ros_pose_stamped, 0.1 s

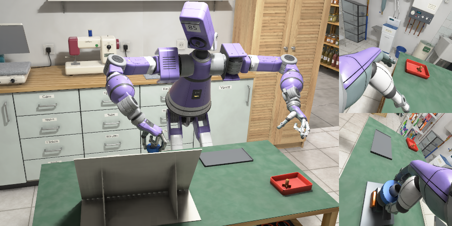R 513 -327 921, 0 1 -100, 35 94 1, 52, tips 15 12 124, 23 80 125, 6 78 125, -10 43 56. L 529 318 956, 40 -66 -64, -85 -52 0, 96, tips 15 12 123, 24 -106 124, 7 -106 126, -10 -40 66. Base. Camera 1862 -552 1650, -90 20 -38, 20 98 2
right_pose: {position: {x: 0.5127, y: -0.3273, z: 0.9206}, orientation: {x: -0.177, y: -0.984, z: -0.004, w: 0.003}}
right_gripper: {position: 0.0519}
right_thumb: {thumb_x: 0.0146, thumb_y: 0.0118, thumb_z: 0.1242}
right_index: {index_x: 0.0226, index_y: 0.0796, index_z: 0.1254}
right_middle: {middle_x: 0.0063, middle_y: 0.0777, middle_z: 0.1247}
right_ring: {ring_x: -0.0102, ring_y: 0.0432, ring_z: 0.0561}
left_pose: {position: {x: 0.5290, y: 0.3177, z: 0.9556}, orientation: {x: 0.790, y: -0.441, z: 0.372, w: 0.210}}
left_gripper: {position: 0.0960}
left_thumb: {thumb_x: 0.0146, thumb_y: 0.0124, thumb_z: 0.1229}
left_index: {index_x: 0.0239, index_y: -0.1060, index_z: 0.1242}
left_middle: {middle_x: 0.0066, middle_y: -0.1063, middle_z: 0.1256}
left_ring: {ring_x: -0.0097, ring_y: -0.0404, ring_z: 0.0657}
base: {forward: 0.0000, left: 0.0000, turn_left: 0.000}

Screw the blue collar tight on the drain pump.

right_pose: {position: {x: 0.5117, y: -0.3274, z: 0.9197}, orientation: {x: -0.363, y: -0.932, z: -0.005, w: -0.002}}
right_gripper: {position: 0.0367}
right_thumb: {thumb_x: 0.0166, thumb_y: 0.0261, thumb_z: 0.1229}
right_index: {index_x: 0.0224, index_y: 0.0745, index_z: 0.1248}
right_middle: {middle_x: 0.0065, middle_y: 0.0727, middle_z: 0.1235}
left_pose: {position: {x: 0.5291, y: 0.3178, z: 0.9550}, orientation: {x: 0.790, y: -0.441, z: 0.371, w: 0.210}}
left_thumb: {thumb_x: 0.0146, thumb_y: 0.0124, thumb_z: 0.1230}
left_index: {index_x: 0.0239, index_y: -0.1060, index_z: 0.1244}
left_middle: {middle_x: 0.0066, middle_y: -0.1065, middle_z: 0.1256}
left_ring: {ring_x: -0.0097, ring_y: -0.0407, ring_z: 0.0653}
base: {forward: 0.0000, left: -0.0001, turn_left: 0.000}
